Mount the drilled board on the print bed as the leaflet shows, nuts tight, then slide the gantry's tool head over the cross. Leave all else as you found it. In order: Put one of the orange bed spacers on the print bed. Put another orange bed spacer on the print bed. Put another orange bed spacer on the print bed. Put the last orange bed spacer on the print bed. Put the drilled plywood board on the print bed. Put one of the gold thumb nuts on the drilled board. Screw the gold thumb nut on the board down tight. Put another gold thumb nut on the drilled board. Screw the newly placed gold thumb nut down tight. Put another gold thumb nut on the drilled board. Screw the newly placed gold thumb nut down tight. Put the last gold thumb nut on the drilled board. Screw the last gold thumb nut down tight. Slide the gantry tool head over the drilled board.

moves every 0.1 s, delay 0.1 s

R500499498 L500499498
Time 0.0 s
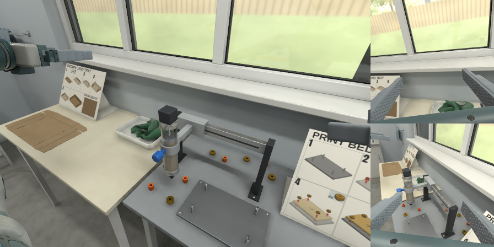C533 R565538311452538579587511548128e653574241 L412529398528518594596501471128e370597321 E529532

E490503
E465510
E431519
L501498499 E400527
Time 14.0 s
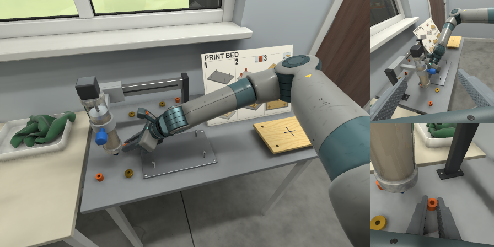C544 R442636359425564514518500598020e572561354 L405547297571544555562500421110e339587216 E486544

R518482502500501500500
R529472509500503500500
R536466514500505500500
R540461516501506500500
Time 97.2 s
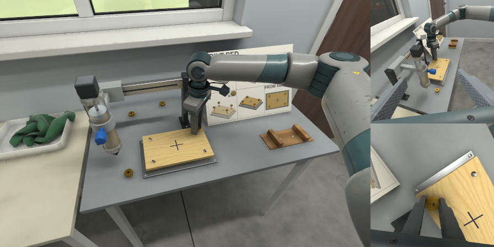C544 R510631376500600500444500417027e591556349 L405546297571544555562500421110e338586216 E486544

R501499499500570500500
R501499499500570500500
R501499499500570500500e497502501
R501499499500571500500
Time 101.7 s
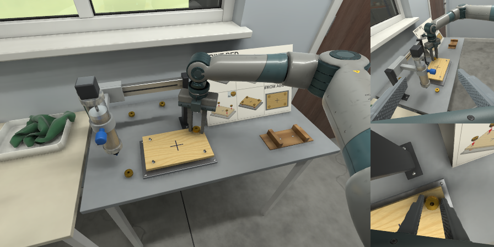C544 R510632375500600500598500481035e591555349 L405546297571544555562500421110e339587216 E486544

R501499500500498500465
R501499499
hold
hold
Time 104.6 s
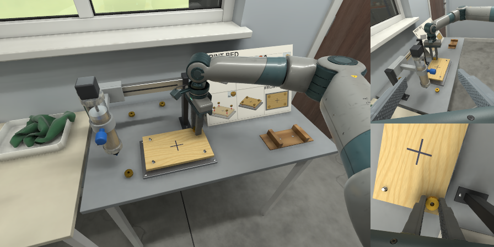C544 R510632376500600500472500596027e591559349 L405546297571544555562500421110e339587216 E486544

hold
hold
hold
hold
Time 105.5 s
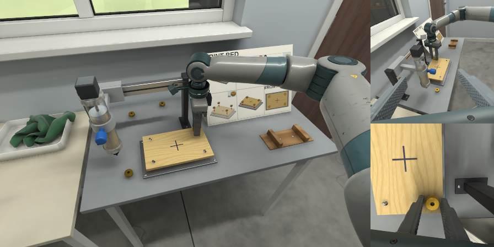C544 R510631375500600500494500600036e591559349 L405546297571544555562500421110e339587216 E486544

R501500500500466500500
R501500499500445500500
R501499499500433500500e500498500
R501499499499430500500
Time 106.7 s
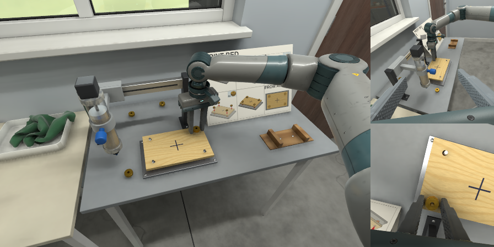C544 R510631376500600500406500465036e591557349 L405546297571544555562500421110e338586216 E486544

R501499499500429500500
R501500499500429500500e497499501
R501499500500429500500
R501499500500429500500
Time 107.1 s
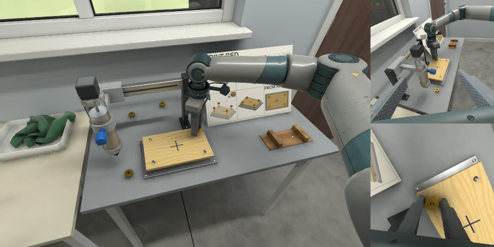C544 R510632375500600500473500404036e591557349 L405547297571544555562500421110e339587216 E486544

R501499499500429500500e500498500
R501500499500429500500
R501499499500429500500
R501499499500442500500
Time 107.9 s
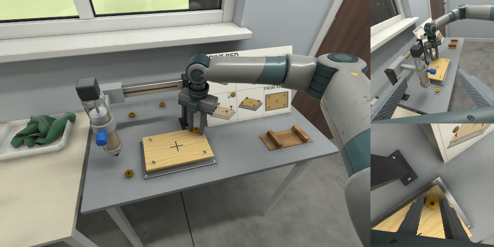C544 R510633375501600500588499453036e591557349 L405547297571544555562500421110e339588216 E486544

hold
hold
R501499500500500500500
R501499500500512500500e498497501
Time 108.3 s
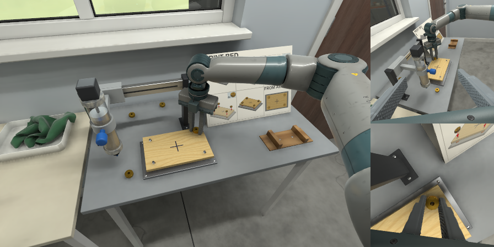C544 R510633375500600500589500454027e591557349 L405547297571544555562500421110e339588216 E486544

R501499500500534500500
R501499500500554500500
R501499500500565500500
R501499500500569500500e497501501
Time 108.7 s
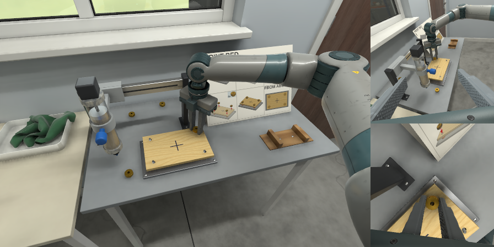C544 R510632376500600500571500429027e591556349 L405547297571544555562500421110e339587216 E486544

R501499499501570500500
R501499499501570500500
R501499499500569499500
R501499499500569500500e497500501
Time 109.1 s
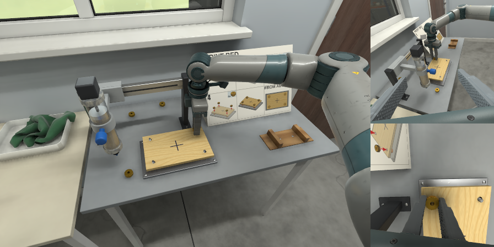C544 R510632376500600500497500400027e591557349 L405546297571544555562500421110e339587216 E486544

R501499499500569500500
R501499499500569500500
R501499499500569500500
R501499499500569499500
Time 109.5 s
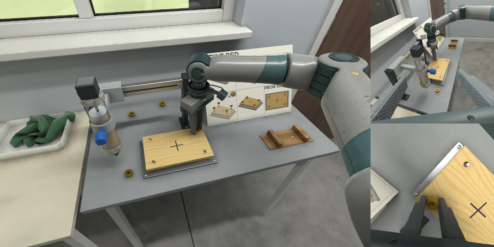C544 R510632376500600500433500426027e591557349 L405546297571544555562500421110e339587216 E486544

R501499499500570499500e497502501
R501499499501570499500
R501499499501570500500
R501499499501570500500e500500500
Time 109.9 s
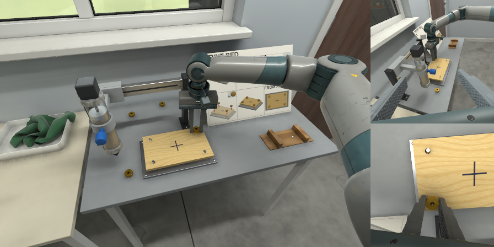C544 R510632376500600499400500498027e591558349 L405547297571544555562500421110e339587216 E486544

R501499499500570500500
R501499499500559500500
R501499499500537500500
hold
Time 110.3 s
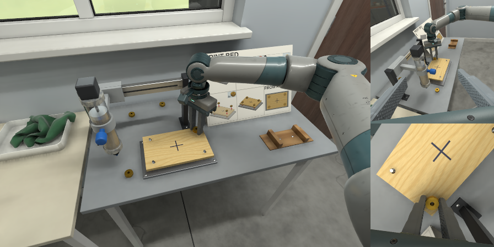C544 R510632376500600500435501576028e591559349 L405547297571544555562500421110e339587216 E486544

hold
hold
hold
R501499499500509500500
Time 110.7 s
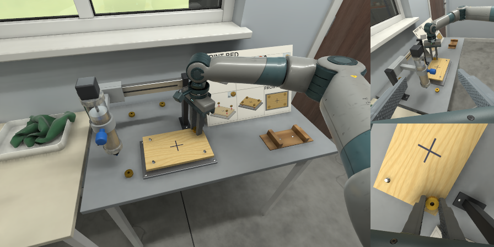C544 R510632376500600500446500584027e591559349 L405547297571544555562500421110e339587216 E486544

R501499499500517500500
R501499499500516500500
R501499499500510500500
hold
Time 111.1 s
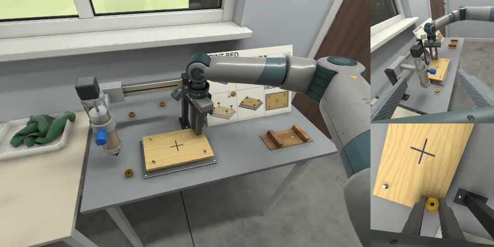C544 R510632376500600500457500590028e591559349 L405547297571544555562500421110e339587216 E486544

hold
hold
R501499499500500500514
hold
hold
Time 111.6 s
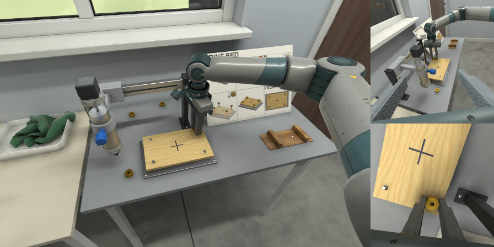C544 R510632375500600500460500592032e591559349 L405547297571544555562500421110e339587216 E486544

hold
R501500500500497500500
R501500500500477500500
R501499500500455500500e500498500
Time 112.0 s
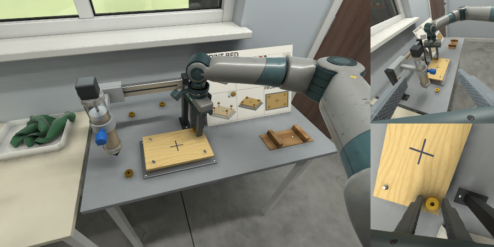C544 R510632376500600500458500591041e591559349 L405547297571544555562500421110e339587216 E486544

R501499499500438501500
R501499499500431501500
R501500499500430500500e498496501
R501499499500429500500
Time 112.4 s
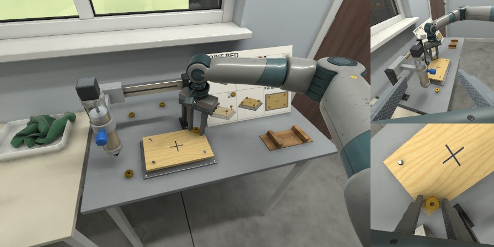C544 R510632375500600500410500543041e591559349 L405547297571544556562500421110e339588216 E486544

R501499500500429500500
R501499499499429500500
R501499500499429500500e497499501
R501499499500429500500
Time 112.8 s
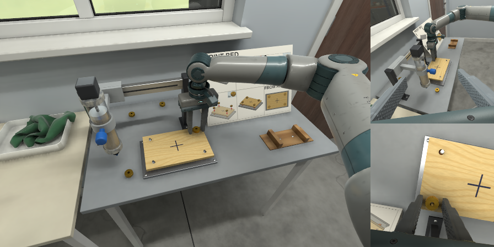C544 R510632376500600500408500462041e591558349 L405547297571544555562500421110e339587216 E486544

R501499500500429500500
R501499499500429500500e498496501
R501499499500429500500
R501499500500429500500
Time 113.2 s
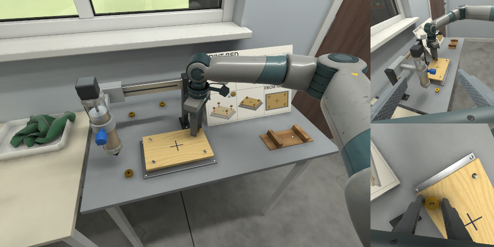C544 R510632375500600500457500410041e591557349 L405547297571544555562500421110e339587216 E486544

R501499499500429500500
R501498499500433500500e500499500
R501491499500452500500
R501482499500474500500
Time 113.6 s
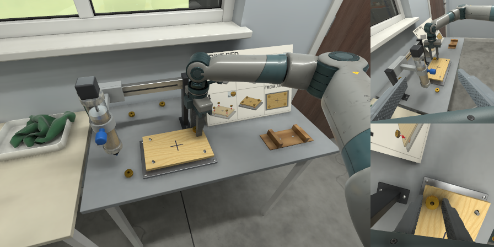C544 R510631375500600500545500411041e591557349 L405546297571544555562500421110e339587216 E486544

R500475497503487501500
R499474494507489502500
R497478491511486503500
R496484490513484503500
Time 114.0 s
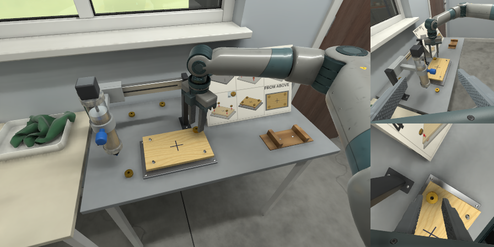C544 R510625375500600503560503420041e592553349 L405547297571544555562500421110e339587216 E486544

R494489490514483502500e508493497
R492492493515482501500e505493498
R490494495515482501500
R488495499516483500500
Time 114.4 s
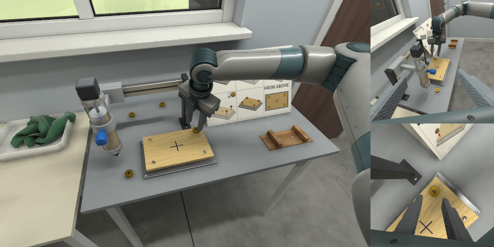C544 R507621372494598521576518438041e595550348 L405547297571544555562500421110e339587216 E486544

R484496503516483499500
R480496508517484498510
R476498513517484497500
R473499517518486497500
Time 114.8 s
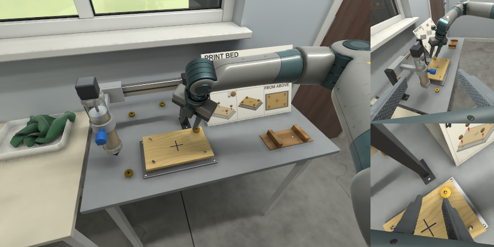C544 R501619373490592538587527458052e594549348 L405547297571544555562500421110e339587216 E486544

R468501521519487496500
R466502525520489495500
R465503530521491494500
R466504535521493492500
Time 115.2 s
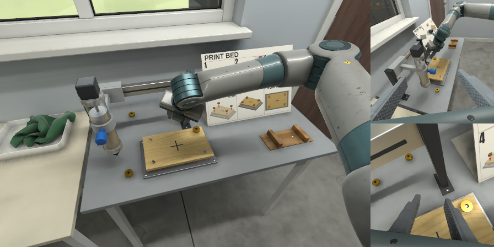C544 R490620381488582555593529478051e584551351 L405547297571544555562500421110e339587216 E486544

R468505540521495491500
R472506543521498489500e447506508
R476509544521500488500
R479512543521502488500
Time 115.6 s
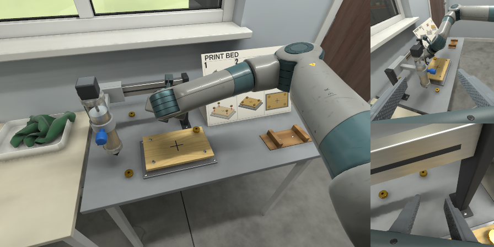C544 R480622395493568573597521489051e568553354 L405547297571544555562500421110e339587216 E486544

R483516540520504488500
R485519538520506488500
R487522536520507488500
R488524535520507488500
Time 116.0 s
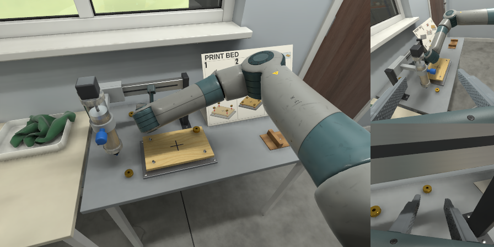C544 R473628409506550586599510488051e550558355 L406546297571544556562500421110e339586216 E486544

R492523535517506490500
R496519533514505492500
R499512524509503495500
R501505512
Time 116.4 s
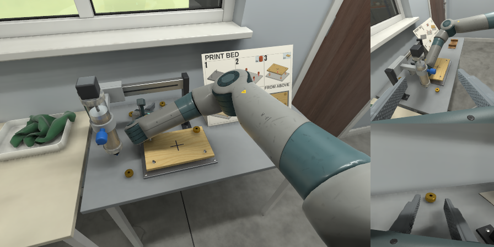C544 R470635420517531593598501482051e533570351 L406546297571544555562500421110e339586216 E486544

hold
hold
hold
hold
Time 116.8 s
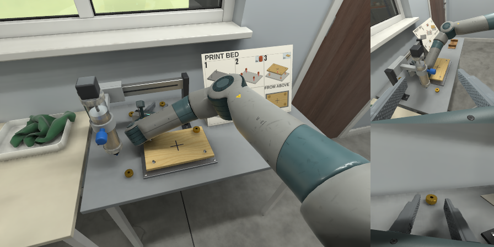C544 R470636422518529594598500482051e530572350 L406546297571544555562500421110e339586216 E486544

R503502508
R504504516
R505506522500500501500
R505505522
R504504516
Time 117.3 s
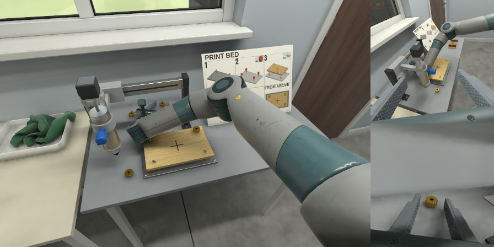C544 R471638427518529594598500481051e530573350 L406546297571544555562500421110e339587216 E486544

R503502510
hold
hold
hold
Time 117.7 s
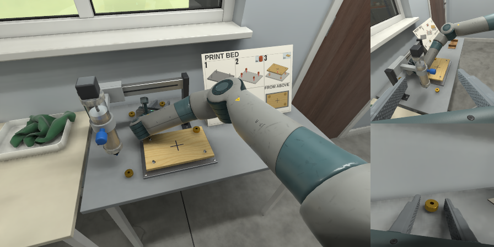C544 R472639431518529594598501481051e530575349 L406546297571544555562500421110e339587216 E486544

R501498499500500500460
R501498499500500500460
R501498499500500500460
hold
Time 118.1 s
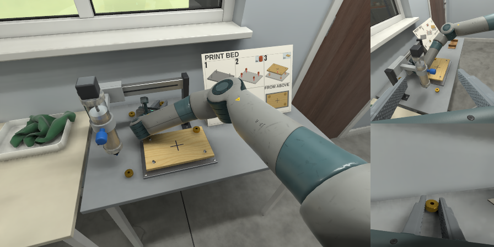C544 R472639431517529594598500482027e530575349 L406546297571544555562500421110e339587216 E486544

hold
R501498500
R501497500
R501496499e497496500
R501495499
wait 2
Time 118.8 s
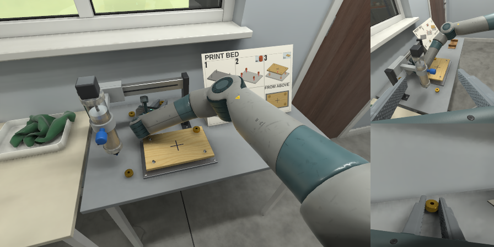C544 R471638431517529594598501482027e530573349 L406546297571544555562500421110e339586216 E486544

hold
R501494487500498500500
R502489473499496499500
R505481458499493497500
R508475449499489496500
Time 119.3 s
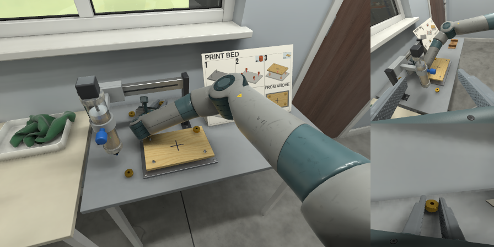C544 R472636428516530594599500484027e532571350 L406546297571544555562500421110e339586216 E486544

R512470443498486494500
R515468441497483494500e539458509
R517468443494481494500
R518470447491480495500
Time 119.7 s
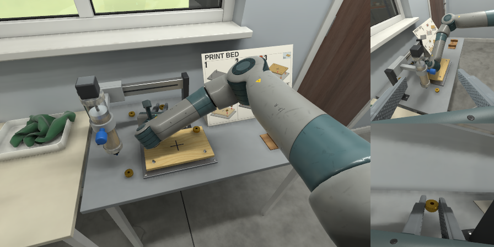C544 R474628410502531595600494499027e544560354 L406546297571544555562500421110e339586216 E486544

R519474455489480496500
R518478463487479497500
R517483469487479498500
R517485472487478500500
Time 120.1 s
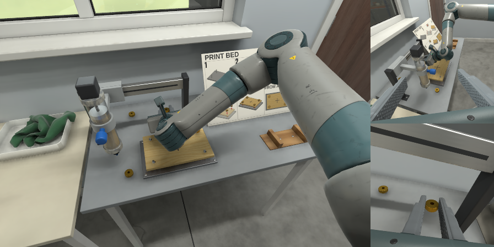C544 R480619394482542589597491523027e561545355 L406546297571544555562500421110e339587216 E486544

R518488473488477501500
R519489473489477502500e574483480
R520491473491476502500e578497476
R521493473493476503500e576501473
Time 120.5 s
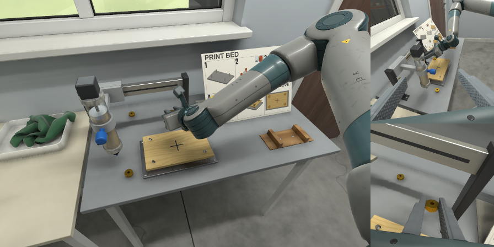C544 R486614385461553575588496548027e584536350 L405546297571544555562500421110e339587216 E486544

R522495474495475505500e575504468
R523497474496475506500e570505465
R524499473498475507500e567510462
R525500472499475508500e561513461
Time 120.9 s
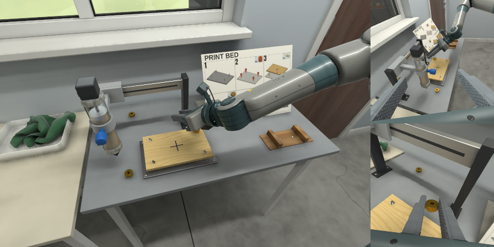C544 R492613377440556558571503570027e608537340 L405547297571544555562500421110e339587216 E486544

R526502471501476509500
R527504471502477510500
R527505470504477511500
R528506470505478511500
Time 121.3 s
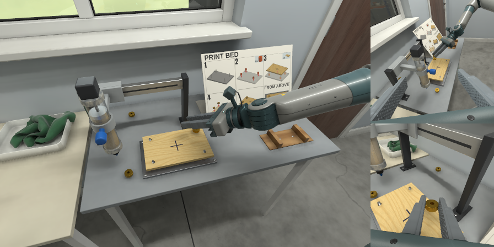C544 R500614367422549539548509587027e628543327 L405546297571544555562500421110e338587216 E486544

R528506469507478511500
R528507469508479510500
R526512472509481509500
R522516476508485508500
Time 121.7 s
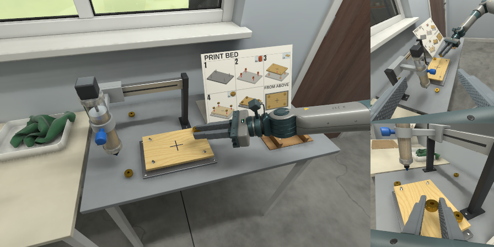C544 R509616357409536520523506597027e642557313 L405546297571544555562500421110e338587216 E486544

R514513484506490505500
hold
hold
R500500499500500500500
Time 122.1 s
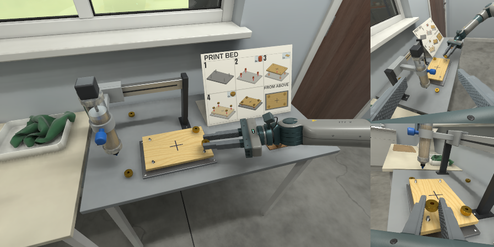C544 R515620351405529509509500600027e646566305 L405546297571544555562500421110e338587216 E486544

hold
hold
R500503499
R499508498
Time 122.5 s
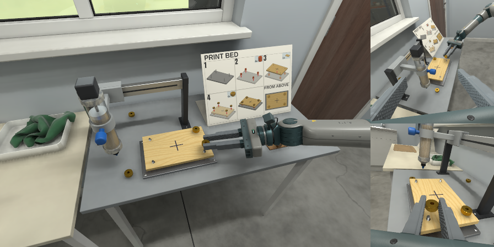C544 R515621351405529509509500600027e646566306 L405546297571544555562500421110e338587216 E486544

R498511497499500500500
R498511497
R499510498
R500508499
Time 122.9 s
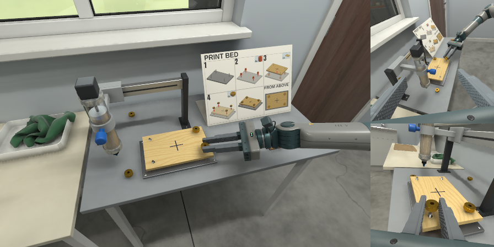C544 R514624351405529509509501600027e645568306 L405546297571544555562500421110e338587216 E486544

R500506499
R500504499
R500502499
R501502500
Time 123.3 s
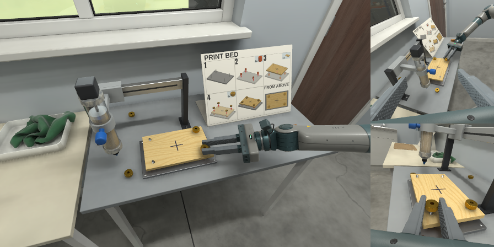C544 R514627351405529509509501600027e645570306 L405546297571544555562500421110e338587216 E486544

R501502499
R501503499
R500502499
R500501499500500500515
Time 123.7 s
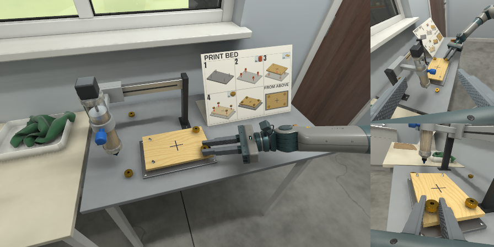C544 R514627351405529509509501600027e645570306 L405546297571544555562500421110e338587216 E486544

hold
hold
hold
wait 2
R513491500501500499500
